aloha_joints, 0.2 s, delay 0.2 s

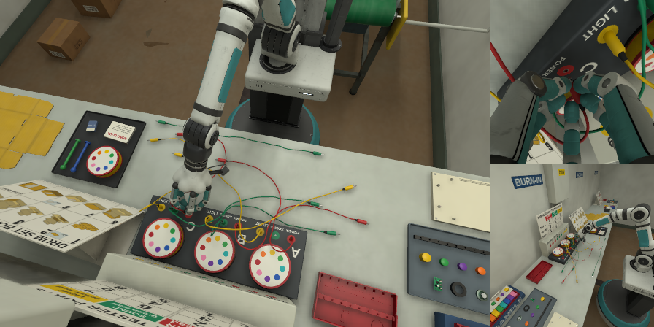R joints 13 19 108 0 16 0, 686 -133 85, 60 -15 -79, 77 -17 62, 17, tips 0 -16 147, 15 -5 146, 11 13 147, -10 13 147, -15 -5 146. Torso joints 496. Base. Camera 808 116 819, -37 -15 -92, -24 97 -6
[0.230, 0.331, 1.879, -0.008, 0.281, 0.002, 0.11, 0.000, -0.016, 0.147, 0.015, -0.005, 0.146, 0.011, 0.013, 0.147, -0.010, 0.013, 0.147, -0.015, -0.005, 0.146, 0.496, 0.000, 0.000, 0.000]

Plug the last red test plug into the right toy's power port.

[0.232, 0.337, 1.878, -0.004, 0.277, -0.003, 0.01, 0.000, -0.016, 0.147, 0.015, -0.005, 0.147, -0.005, 0.011, 0.141, 0.005, 0.012, 0.142, -0.015, -0.005, 0.147, 0.496, 0.000, 0.000, 0.000]
